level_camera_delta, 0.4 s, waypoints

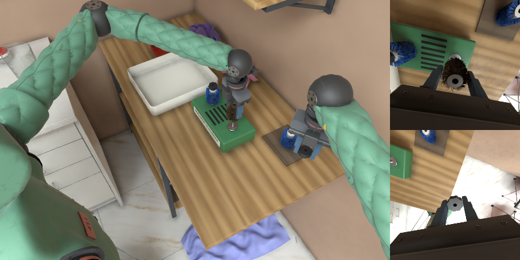R 267 664 449, 0 100 0, 86 0 -50, 34. L 110 804 734, 0 100 0, 45 0 -89, 57. Camera 974, -3 78 62, 100 4 0

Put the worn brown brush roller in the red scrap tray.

R500500501500500500491 L500488500500500499495
